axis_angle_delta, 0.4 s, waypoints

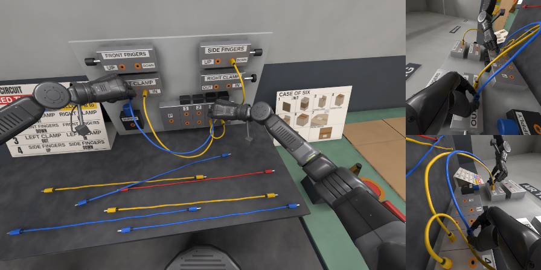R 618 -41 139, 69 33 -65, -12 93 34, 2, tips 15 35 124, 17 58 126, 7 45 63, -10 43 56, -22 42 51. L 578 263 266, 74 -11 -66, -18 92 -35, 2, tips 14 -35 124, 17 -58 125, 7 -45 62, -10 -43 56, -22 -42 50. Base. Head 0 48. Camera 70 1 620, 67 0 -74, 0 -100 0

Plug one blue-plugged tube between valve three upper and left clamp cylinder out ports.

right position: 0.8 -0.1 0.2; rotation: -0.06 -0.64 -0.76 0.1; gripper: 0.0; thumb: 0.6 4.2 -2.3; index: 0.7 -4.0 -2.5; middle: 0.0 0.0 0.0; ring: 0.0 0.0 0.0; little: 0.1 -0.1 0.0
left position: 0.5 0.2 0.1; gripper: 0.0; thumb: 0.7 -3.9 -2.1; index: 0.7 3.8 -2.3; middle: 0.0 0.0 0.1; ring: 0.0 0.0 0.0; little: 0.1 0.0 0.1
base: 0.0 0.0 0.0
